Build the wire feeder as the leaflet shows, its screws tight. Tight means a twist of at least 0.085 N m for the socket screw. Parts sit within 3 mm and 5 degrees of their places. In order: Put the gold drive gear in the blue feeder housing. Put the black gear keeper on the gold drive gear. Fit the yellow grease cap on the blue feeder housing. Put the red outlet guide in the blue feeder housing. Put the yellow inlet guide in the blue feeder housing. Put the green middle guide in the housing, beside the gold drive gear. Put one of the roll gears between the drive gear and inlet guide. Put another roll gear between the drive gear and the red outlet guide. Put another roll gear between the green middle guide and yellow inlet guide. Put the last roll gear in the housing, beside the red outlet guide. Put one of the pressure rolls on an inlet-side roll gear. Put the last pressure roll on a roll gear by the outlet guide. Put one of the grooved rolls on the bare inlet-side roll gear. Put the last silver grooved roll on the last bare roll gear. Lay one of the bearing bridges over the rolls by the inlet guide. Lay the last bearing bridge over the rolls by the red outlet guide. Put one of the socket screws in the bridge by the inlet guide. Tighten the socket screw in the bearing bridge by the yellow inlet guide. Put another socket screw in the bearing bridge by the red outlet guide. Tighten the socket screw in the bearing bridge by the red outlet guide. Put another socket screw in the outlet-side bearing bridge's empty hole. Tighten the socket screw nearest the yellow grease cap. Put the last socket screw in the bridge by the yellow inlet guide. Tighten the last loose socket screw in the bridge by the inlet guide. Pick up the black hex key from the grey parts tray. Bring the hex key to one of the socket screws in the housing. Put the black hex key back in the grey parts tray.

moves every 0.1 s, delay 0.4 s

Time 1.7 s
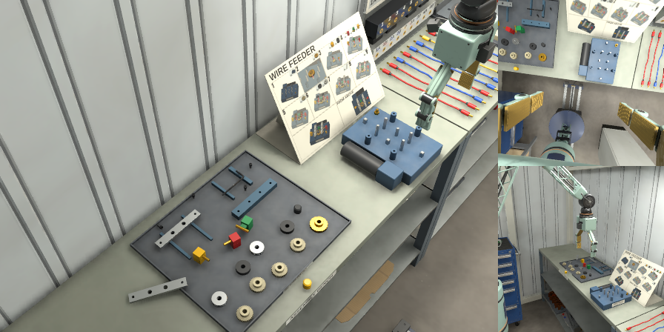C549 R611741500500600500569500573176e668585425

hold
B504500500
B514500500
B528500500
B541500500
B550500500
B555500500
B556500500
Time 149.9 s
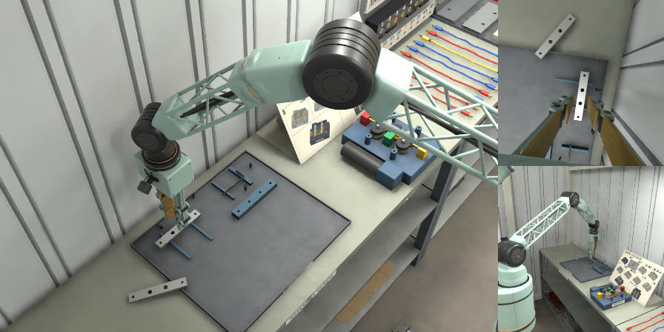C549 R444813473501600500426501567036e537662445

R500500500500501500500
R500502500
R501508500
R501514501
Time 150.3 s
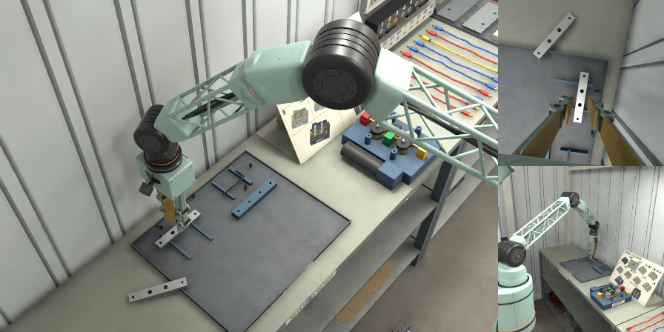C549 R444814473500600500426500567036e537663445

R500516501
R500512500
R500507500
R500504500
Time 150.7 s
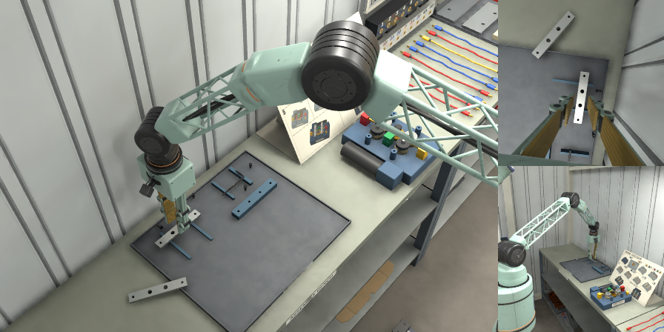C549 R444817473500600500426500568036e536663445

hold
hold
R500499500500500500464
hold
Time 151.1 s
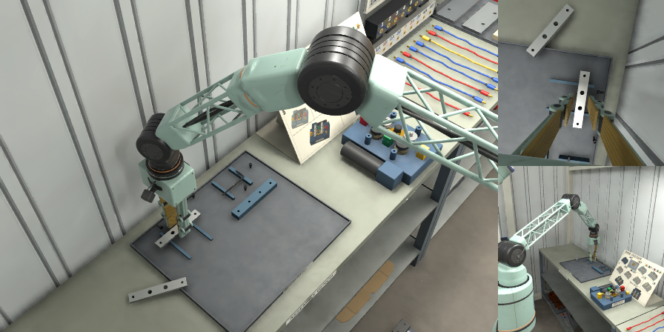C549 R444821474500600500426500568036e535667446

hold
hold
hold
hold
hold
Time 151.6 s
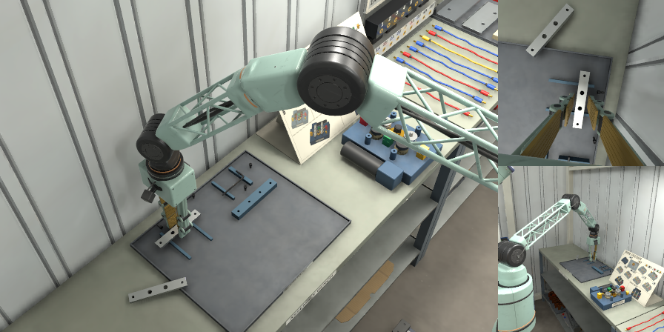C549 R444821474500600500426500568031e535667446

hold
R501490500
R505480501
R520477507
R536484514
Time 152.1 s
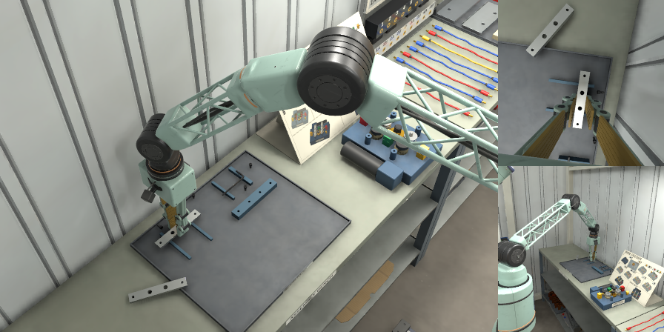C549 R444821474500600500426500568023e535667446

R548489519
R553491521
R555493521
R554494521
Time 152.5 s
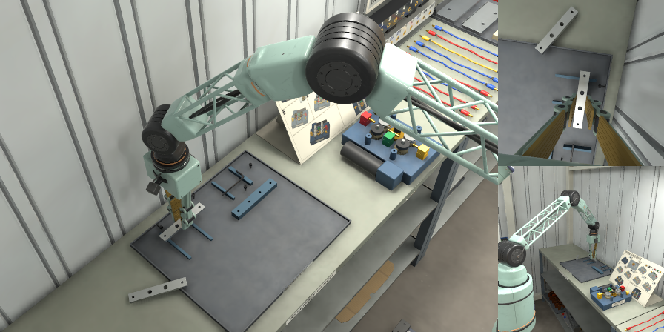C549 R450814476499600501426499568023e538660446

R554494521
R554494521
R554494521
R554494521500501497500
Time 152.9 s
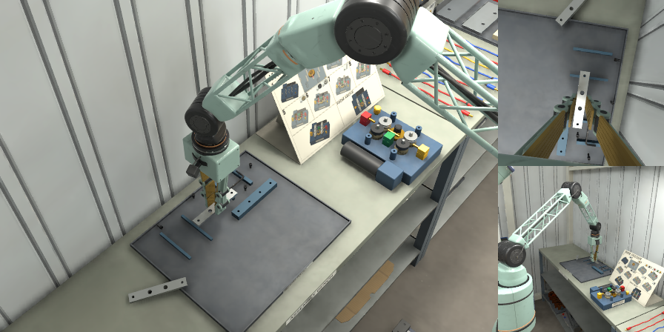C549 R470811484498600500426498568023e550644452

R554494521
R554494521
R554493522
R554494522
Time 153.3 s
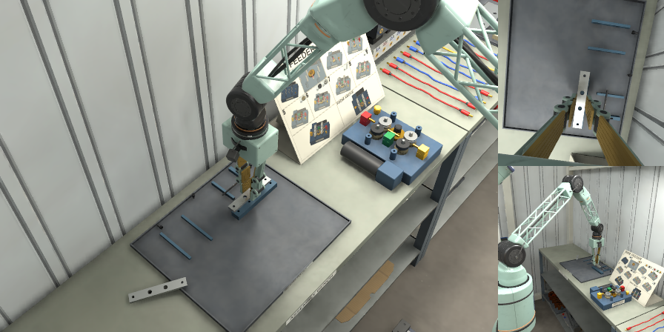C549 R496808495498600500427498568023e562633460

R554494521
R554494521
R555494521500501498500
R555494521
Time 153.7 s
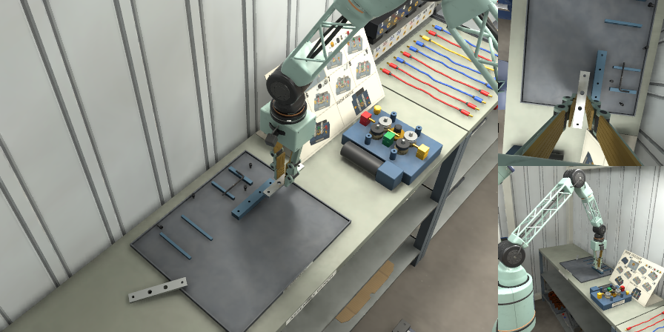C549 R520806504498600500427499568023e575624467

R554494522
R554494521
R554494522
R554494522
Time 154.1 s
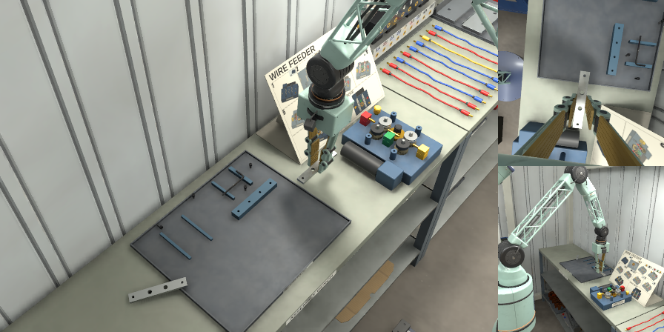C549 R544803514498600500428499569023e589617475

R554495522
R554494521
R554494521500501498500
R554494522
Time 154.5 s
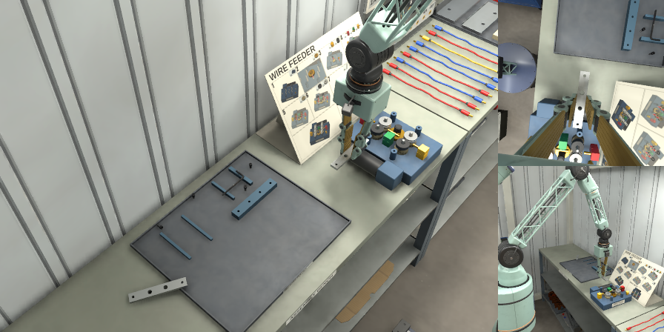C549 R568800523498600500428499569023e603612482

R550495521
R544497518
R531504513
R517511508
